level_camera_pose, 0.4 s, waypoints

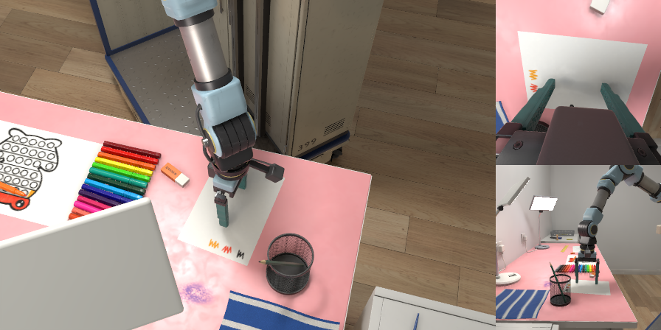R -32 1010 534, 0 100 0, 38 0 93, 80. Camera 1039, 0 85 52, 100 0 0
R492753383500600500538500593080

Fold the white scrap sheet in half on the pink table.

R492758383
